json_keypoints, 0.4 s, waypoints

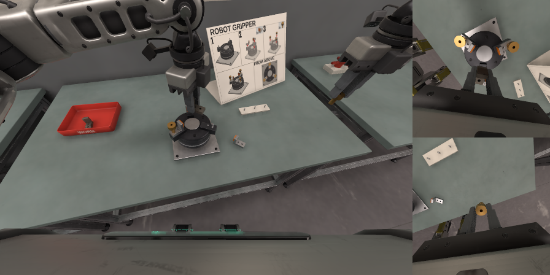R 422 -361 1072, 0 0 -100, 6 -100 0, 24. L 411 36 1038, 1 -1 -100, 90 -43 1, 21. Base. Head 0 55. Camera 112 0 1305, 57 0 -82, 0 -100 0
{"right": {"points": [421.7, -360.9, 1192.5, 420.5, -338.8, 1072.6, 423.0, -382.4, 1072.4]}, "left": {"points": [410.2, 37.1, 1158.0, 429.9, 27.6, 1038.2, 392.5, 45.3, 1037.8]}, "base": [0.0, 0.0, 0.000], "head": [0.001, 0.961]}

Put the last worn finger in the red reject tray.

{"right": {"points": [421.7, -360.6, 1192.8, 420.7, -341.5, 1072.8, 422.8, -379.3, 1072.8]}, "left": {"points": [429.2, 185.6, 1157.4, 436.5, 177.6, 1037.5, 422.2, 191.6, 1037.3]}, "base": [-0.1, 0.0, 0.000]}
